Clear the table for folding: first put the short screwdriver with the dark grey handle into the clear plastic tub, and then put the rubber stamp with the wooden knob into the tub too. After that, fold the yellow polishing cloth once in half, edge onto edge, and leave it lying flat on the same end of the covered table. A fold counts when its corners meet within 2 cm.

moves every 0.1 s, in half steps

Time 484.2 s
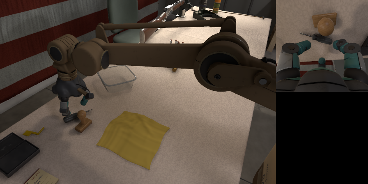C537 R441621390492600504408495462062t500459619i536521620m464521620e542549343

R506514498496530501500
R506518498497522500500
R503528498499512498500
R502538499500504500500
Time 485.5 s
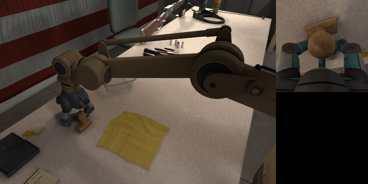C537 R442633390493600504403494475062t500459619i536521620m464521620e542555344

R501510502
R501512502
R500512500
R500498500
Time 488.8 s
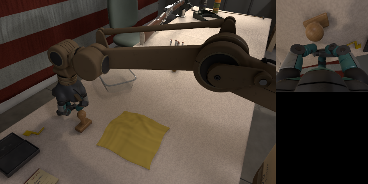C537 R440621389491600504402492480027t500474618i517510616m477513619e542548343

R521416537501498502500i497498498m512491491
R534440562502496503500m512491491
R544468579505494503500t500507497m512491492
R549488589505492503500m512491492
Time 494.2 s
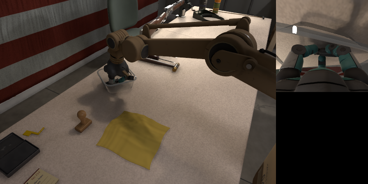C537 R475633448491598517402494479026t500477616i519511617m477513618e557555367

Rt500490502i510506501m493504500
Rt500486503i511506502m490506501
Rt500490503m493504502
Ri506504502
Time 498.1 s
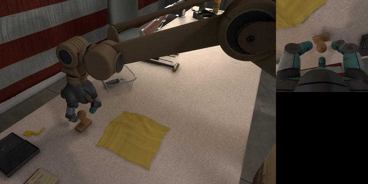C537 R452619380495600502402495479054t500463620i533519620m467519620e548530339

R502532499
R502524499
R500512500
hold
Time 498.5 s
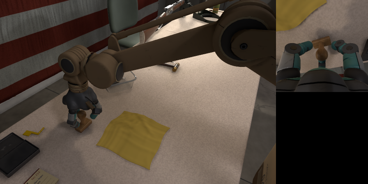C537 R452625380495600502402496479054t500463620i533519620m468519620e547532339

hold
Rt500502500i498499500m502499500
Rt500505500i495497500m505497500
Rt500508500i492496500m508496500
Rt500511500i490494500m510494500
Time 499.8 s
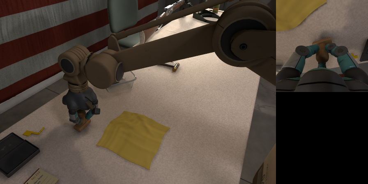C537 R452625380495600502402496479018t500481618i517510619m483510619e546533339

hold
Rt500504498i495497497
Rt500504497
R501496502
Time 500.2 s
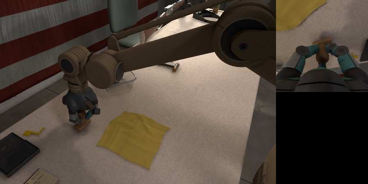C537 R452625380495600502402496479018t500482618i517510619m483510619e546533339

R501482502t500504497i494496496
R501462502
R504436505t500504497
R508420514t500505497i494496496
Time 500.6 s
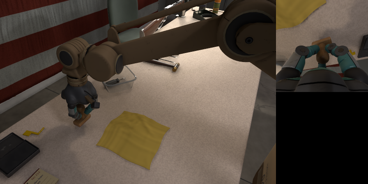C537 R452617380495600502402496479018t500482617i517510619m483510619e548529339

R518420536m506496496
R527434560500504500500
R534458580500506500500i493496496
R539480586500506500500t500506497
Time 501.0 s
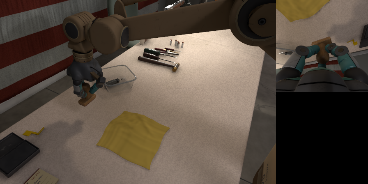C537 R457603392495600502402496481018t500482617i517510619m483510619e553523343

R543492591500506500500
R542498592500506500500
R542500592502506499500
R542500592503506500500
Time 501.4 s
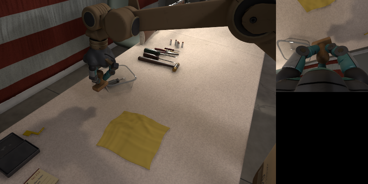C537 R466603412496600502401496485017t500483618i517510619m483510619e556526351

R542498592501506502500
R543498591500508500500
R543500591500508500500
R541502588500506500500
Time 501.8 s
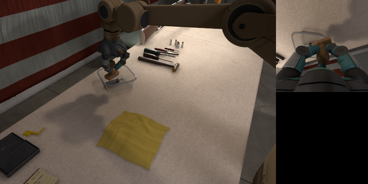C537 R475603431495600502401496491017t500483618i517510619m483510619e560533361

R534510575502504499500
R526520559503504500500
R517526535501504502500
R510524515
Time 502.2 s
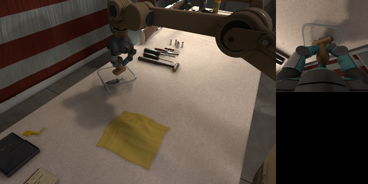C537 R481606444495600502400495494017t500483618i517510619m483510619e561543367

R502516506
hold
hold
Rt500506496i494496496m505497497
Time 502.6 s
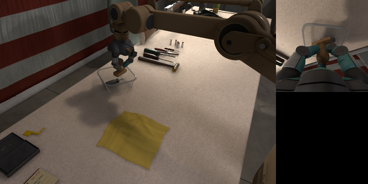C537 R481609445495600503400495494017t500483618i517510619m483510619e561544368

hold
hold
hold
R500498497
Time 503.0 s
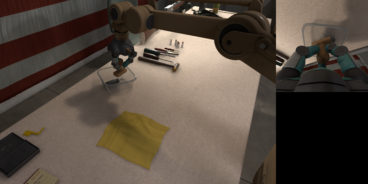C537 R481609445495600503400495494017t500483617i517510619m483510619e561544368

hold
hold
hold
R500520500
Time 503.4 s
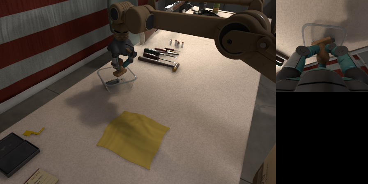C537 R481609445495600503400495494017t500483617i517510619m483510619e561544368

R500540500
R500554500
R502558499
R502550499
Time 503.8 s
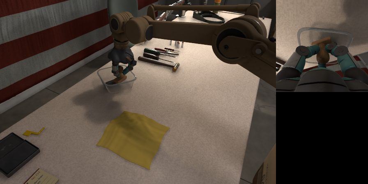C537 R481619445495600503400495494017t500483617i517510619m483510619e560548368

R500538500
R500518500
hold
hold
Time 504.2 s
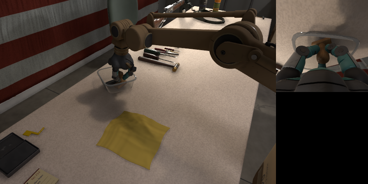C537 R481625445495600503400495494017t500483617i517510619m483510619e560551369

R500500500
R500504500
R502506499
R502506499
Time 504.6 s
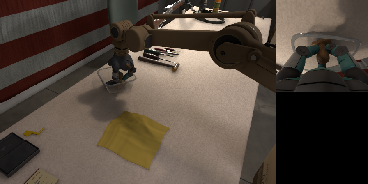C537 R481626445495600503400495494017t500483617i517510619m483510619e560551369

R500506500
R500504500
hold
R500502500
hold
Rt500504497i495498497m505498497
Rt500501499i498499499m502499499
Rt500499500i501500500m499500500
hold
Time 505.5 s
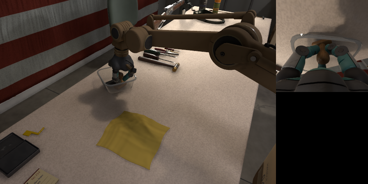C537 R481626445495600503400495494018t500483617i518510619m482510619e560552369

Rt500499500m499501500
Rt500499500i501501500m499501500
Rt500496500i503502500m497502500
Rt500493501i506504500m495503500
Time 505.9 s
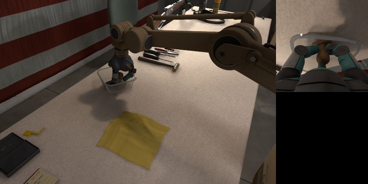C537 R481627445495600503400495494022t500480617i519511619m481511619e560552369

Rt500492502m495503500
hold
Rt500496502
hold
Rt500498501
hold
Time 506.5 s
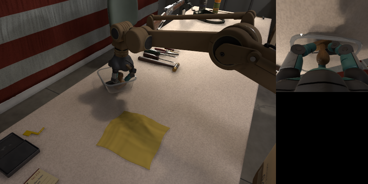C537 R481627445495600503400495494035t500472620i524514619m476514619e560552369

hold
R500480500t500496500i503502500m496502500
R500458500t500496500
R502434499500502500500
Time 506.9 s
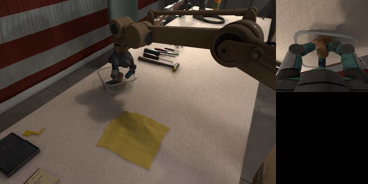C537 R481621445495600503400495494040t500469620i526515619m474515619e560550369

R503420495
R507422469499506498500
R510440439499510498500
R515468415499510498500
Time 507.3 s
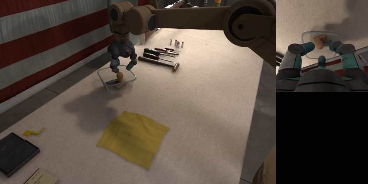C537 R482606436496600502400496499043t500468620i527516619m472516619e562534364

R518492402499510498500
R518502397498512497500i501500500
R518504397498512497500
R518510400498510497500
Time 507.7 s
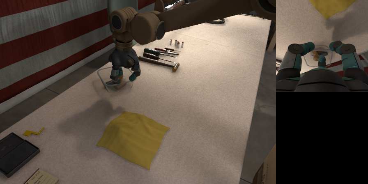C537 R487607415498600502400497508043t500468620i528516619m472516619e566516353

R518518402498510497500
R516538414498510497500
R513558429496510498500
R507570454496510498500
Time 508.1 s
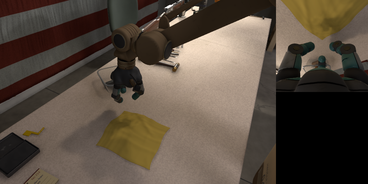C537 R490616397499600501401499515043t500468620i528516619m472516619e566510346

R503568475498508497500
R501554489499506498500
R500538497
R500518500
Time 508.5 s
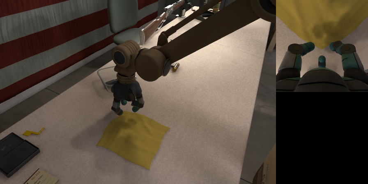C537 R490627395500600501402500519043t500468620i528516619m472516619e562515347

R500506500
hold
hold
R498514504
R496530508
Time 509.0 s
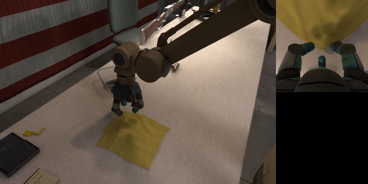C537 R490628396500600500402500519043t500468620i528516619m472516619e561516348

R498534507
R500528503
R500516500
hold
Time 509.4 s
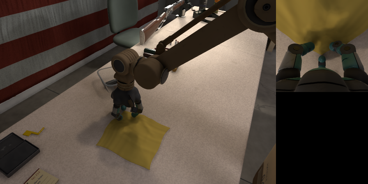C537 R489634397500600500402500519043t500468620i528516619m472516619e559520349

hold
hold
R500500500
R500502500
R500504500
hold
R500504500
Rt500499500
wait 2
Rt500502500i498499500m502499500
Rt500505498i493496497m507496497
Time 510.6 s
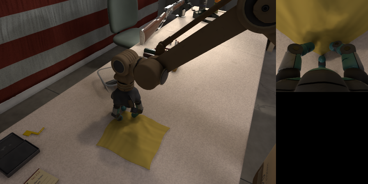C537 R490635397500600500402500519043t500468619i528516619m473516619e559521350

Rt500511495i486492492m514492492
Rt500515492i481489487m519489487
Rt500517490i480488483m520488483
R500500500t500512493i486492489m514492489
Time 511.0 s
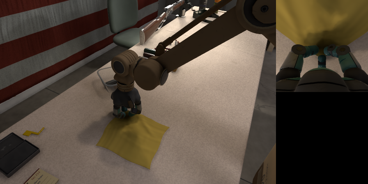C537 R489635397500600500402500519009t500482612i512507609m489507609e559521350

Rt500505498i494496497m506497497
Rt500499502i498499501m502499501
R502500499t500496504i500500503m499500503
R502502499t500495505i503502504m497502504
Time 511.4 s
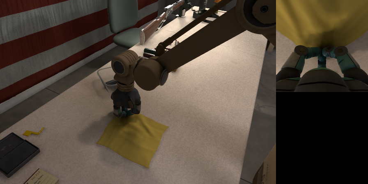C537 R489636397500600500402500519005t500485612i511506611m490506611e559521350

Rt500494505i504502504m496503504
Rt500489506i514508508m486508508
Rt500492505i510506507m490506507
R500502500t500492505i507504505m493504505
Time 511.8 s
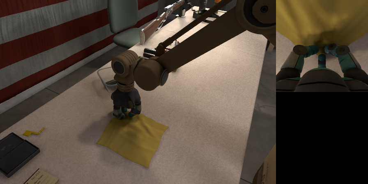C537 R489635397500600500402500519022t500479616i518510617m481511618e559521350

Rt500497504i501501503m500500502
R500504500t500499501i498499499m503498499
Rt500506497i489494493m512493492
R500504500t500512492i482490485m519489484
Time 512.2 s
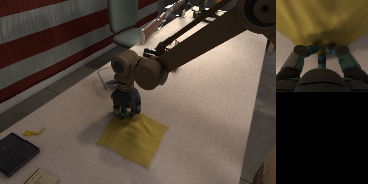C537 R490635397500600500402500519019t500480617i516510617m483510618e559521350

Rt500515489i480489481m520488480
Rt500512491i486492485m514492485
R502500499t500507495i488493489m511493489
R500502500t500506496i489494490m511494490
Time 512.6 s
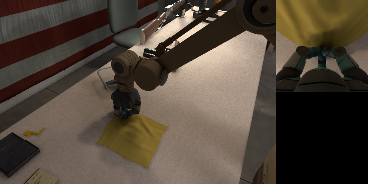C537 R489636397500600500402500519002t500487613i509505612m491505612e559521350

R500504500i490494490
Rt500506496i490494491m510494491
Rt500505497i491495492m509495492
R500502500t500504497
Ri492495493m508495493
Rt500503498i493496494m507496494
Rt500508494i487493487m513493487
Rt500510493i485491484m515491484
R500504500t500510492i485491483m515491483
hold
